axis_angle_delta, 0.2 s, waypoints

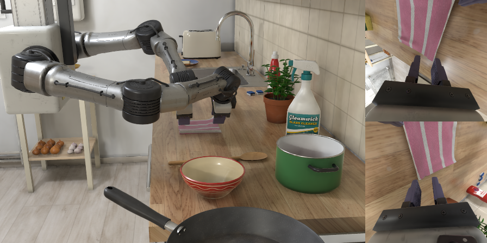R 612 -99 979, -5 54 -84, -3 84 55, 28. L 494 -96 977, 2 54 -84, 2 -84 -54, 28. Base. Camera 439 -1446 1415, 4 95 -32, 100 -4 -2

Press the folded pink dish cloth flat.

right position: -0.1 -1.5 2.0; rotation: -1.00 0.05 -0.07 7.5; gripper: 6.8
left position: -0.3 0.6 1.5; rotation: -0.99 0.11 0.00 8.1
base: 0.0 0.0 0.0
